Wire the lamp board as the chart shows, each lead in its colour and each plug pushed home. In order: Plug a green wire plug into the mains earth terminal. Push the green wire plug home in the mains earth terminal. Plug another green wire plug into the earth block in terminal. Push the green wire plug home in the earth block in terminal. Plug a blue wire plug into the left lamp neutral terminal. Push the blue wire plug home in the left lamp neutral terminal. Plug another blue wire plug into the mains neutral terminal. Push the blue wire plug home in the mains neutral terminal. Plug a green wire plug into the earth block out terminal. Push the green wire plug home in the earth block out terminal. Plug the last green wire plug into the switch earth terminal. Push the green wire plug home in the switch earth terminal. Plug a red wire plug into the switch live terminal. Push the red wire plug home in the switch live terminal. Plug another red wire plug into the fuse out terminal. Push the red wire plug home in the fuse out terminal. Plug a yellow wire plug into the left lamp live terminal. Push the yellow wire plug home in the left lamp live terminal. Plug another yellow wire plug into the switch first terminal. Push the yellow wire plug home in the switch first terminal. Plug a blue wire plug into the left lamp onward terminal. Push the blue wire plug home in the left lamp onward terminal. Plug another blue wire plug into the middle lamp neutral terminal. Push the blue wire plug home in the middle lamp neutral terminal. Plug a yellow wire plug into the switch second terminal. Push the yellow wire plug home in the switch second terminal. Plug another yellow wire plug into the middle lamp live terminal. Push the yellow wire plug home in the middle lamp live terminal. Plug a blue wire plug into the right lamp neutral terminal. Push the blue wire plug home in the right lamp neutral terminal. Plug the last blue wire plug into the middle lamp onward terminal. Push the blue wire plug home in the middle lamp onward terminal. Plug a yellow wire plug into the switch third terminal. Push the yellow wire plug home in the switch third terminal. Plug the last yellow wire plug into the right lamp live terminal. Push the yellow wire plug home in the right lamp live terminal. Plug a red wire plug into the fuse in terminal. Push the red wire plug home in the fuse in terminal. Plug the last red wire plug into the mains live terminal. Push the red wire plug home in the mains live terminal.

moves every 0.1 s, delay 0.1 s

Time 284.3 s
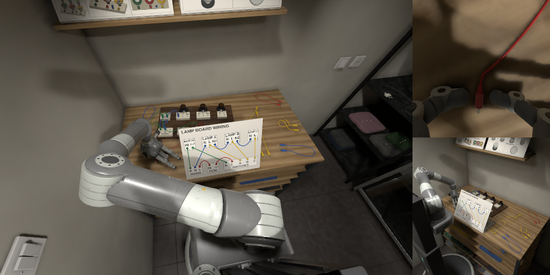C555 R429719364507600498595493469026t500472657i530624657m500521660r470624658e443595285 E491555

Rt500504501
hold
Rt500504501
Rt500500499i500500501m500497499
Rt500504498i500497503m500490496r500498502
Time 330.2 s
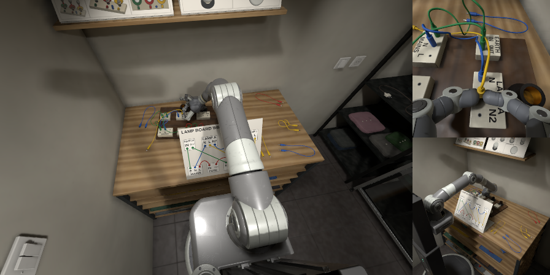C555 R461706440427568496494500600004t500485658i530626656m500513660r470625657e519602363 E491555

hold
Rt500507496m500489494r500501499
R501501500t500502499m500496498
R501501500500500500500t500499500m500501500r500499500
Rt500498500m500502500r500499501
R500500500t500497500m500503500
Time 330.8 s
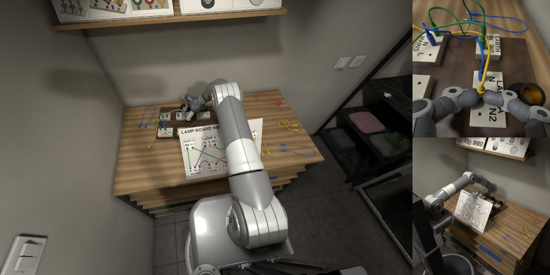C555 R461706440427568496494500600005t500484657i530626656m500513660r470624657e519602362 E491555

Rt500497500m500503500
Ri500499501
hold
R500499500500500501500
R498493501500500504500
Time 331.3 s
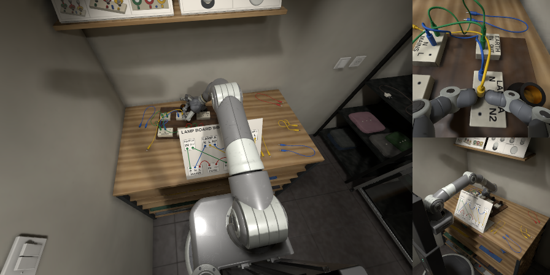C555 R461706440427568496494500600011t500482658i530625656m500516660r470624657e519602362 E491555

R497488501500500508500
R498487501500500509500
R499490500499500508500
R499494500499500505500
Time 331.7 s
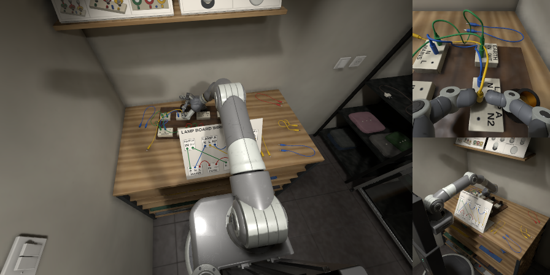C555 R460702440421561496494500600011t500482658i530625657m500516660r470624657e522602363 E491555

hold
hold
hold
R500500500t500505500m500495500
R499500500
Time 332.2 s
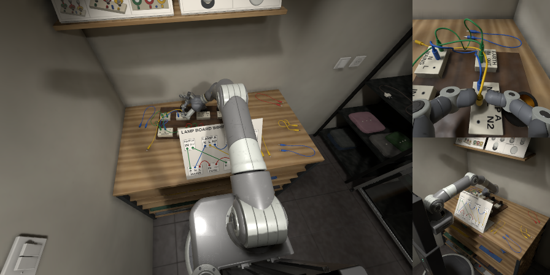C555 R460700440418558495494501600011t500482658i530625657m500516660r470624657e524603363 E491555

R499501500t500505500m500495500
R500503500t500504500m500495500
R500505500t500503500m500495500
R500506500t500501499m500497498
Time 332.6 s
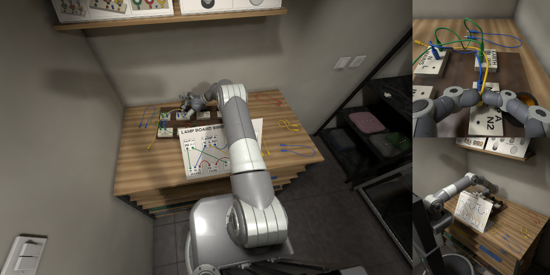C555 R460701441418557495494501600001t500486658i530625657m500511660r470624657e524604364 E491555

R500508500t500506496i500496503m500489493r500495504
R500510499t500511493i500493506m500482488r500493506
R500511500t500513493i500493506m500479487r500492506
R500511501i500492506r500492506
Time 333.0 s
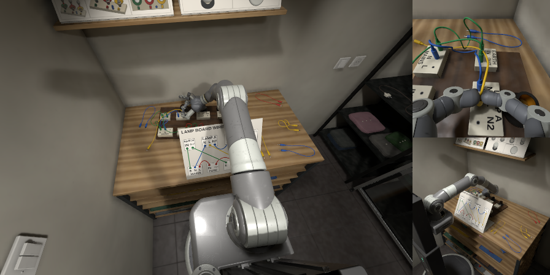C555 R459702441418557495494500600001t500486657i530621660m500510660r470621660e524605364 E491555

R500509501i500492506r500492506
R499511500i500492506r500492505
Ri500492505r500492505
Ri500492505r500492505
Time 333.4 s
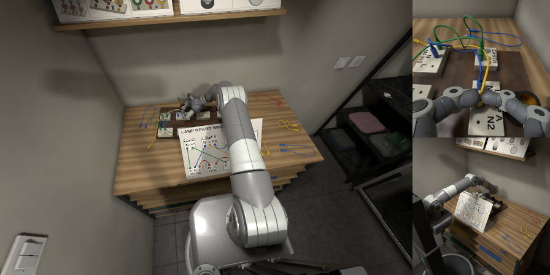C555 R459702441418557495495501600000t500486657i530612667m500510660r470611667e524606365 E491555

Ri500492505r500492505
Ri500492505r500492505
R500510500t500512494m500480488r500494503
R499505501t500504502i500502498m500491499r500500499
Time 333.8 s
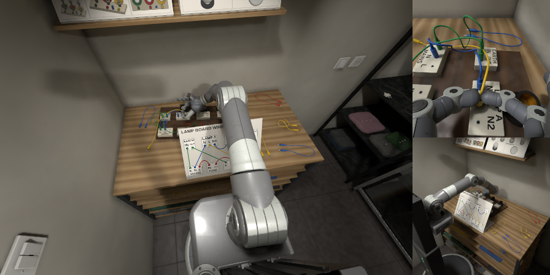C555 R459702441418557495495500600000t500486657i530603673m500510660r470604671e524606365 E491555

R501499501t500481515i500513492m500518513r500506497
R507493500t500467517i500523484m500535515r500518488
R514487499t500463516i500519486m500539513r500518487
R521478499501499497500t500471507m500529507r500514489
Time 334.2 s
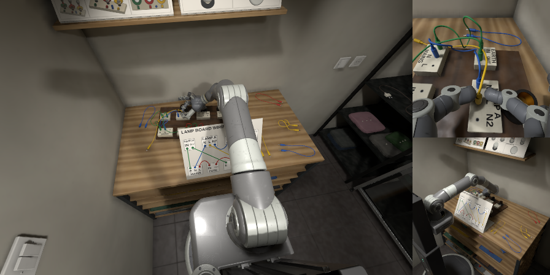C555 R461701441419558495495501600025t500474669i530613667m500523671r470611668e525603363 E491555

R526470501501499493500t500485502i500505495
R527463501499500488500
R527458501498500482500e484460486
R520458501496498474500e468468483
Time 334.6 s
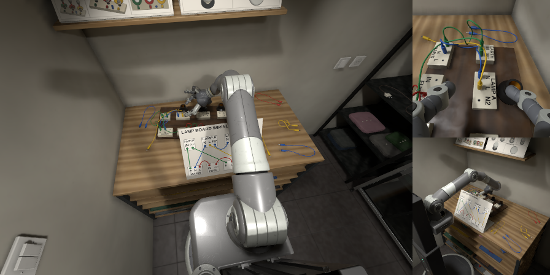C555 R473687441427568496495501600082t500446676i530624657m500551678r470625657e524585358 E491555

R510460500495498468500
R496459493495501470500
R485459483496506475500
R472472471498515483500
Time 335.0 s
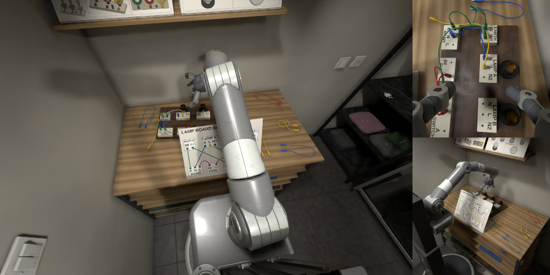C555 R478671440457590491497509600082t500446676i530624657m500551678r470625657e511577352 E491555

R459489464500523490500
R453499462500528493500
R454503463499530493500e455481454
R455505464499531493500e454491455
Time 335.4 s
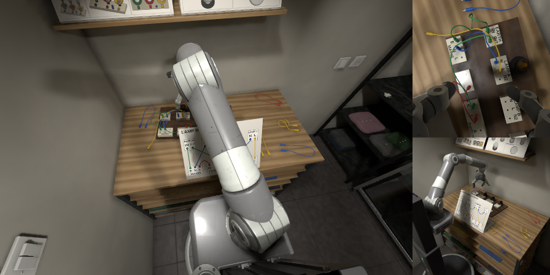C555 R460665424473596502537509593082t500446676i530624657m500551678r470625657e488560329 E491555

R455507464498531493500e456499457
R455508464497533493500
R455511464497534494500
R455514464496533494500
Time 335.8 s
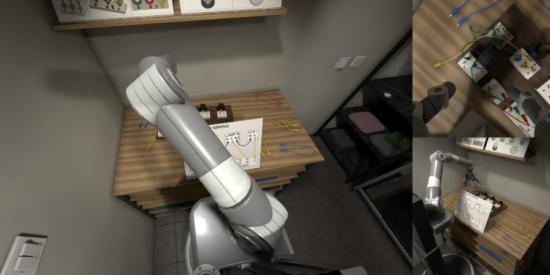C555 R443667410484598508573506568082t500446676i530624657m500551678r470625657e474561315 E491555

R456517465495533495500
R457523467495533496500
R461531470494531497500
R468539476494528498500
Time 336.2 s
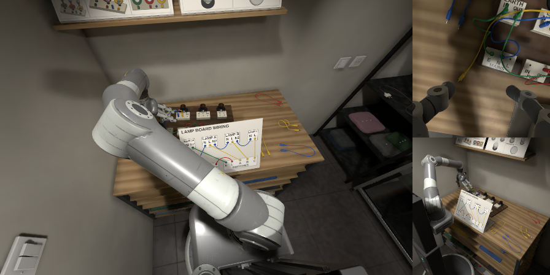C555 R421677392497600506599502516082t500446676i530624657m500551678r470625657e455576301 E491555

R476544483495524498500
R486542489497516499500
R494536494499508501500e491524500
R498521497
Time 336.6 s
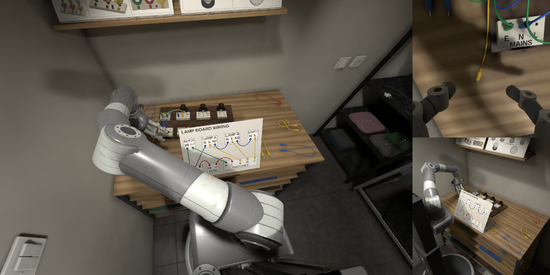C555 R413695385501600500599499485082t500446676i530624657m500551678r470625657e449591301 E491555

R500507499
hold
hold
R500510500500503500500t500503500m500498500
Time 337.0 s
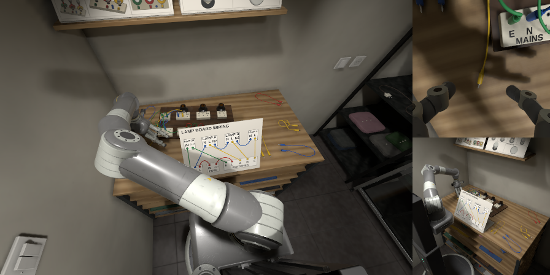C555 R412699385500600500599500484082t500446676i530624657m500551678r470625657e448592301 E491555

R500521499500506500500t500510493m500489491
R501527498500509500500t500512489m500488489
R501528498500511500500t500512486m500487484
R501527498500508500500t500512487m500489489
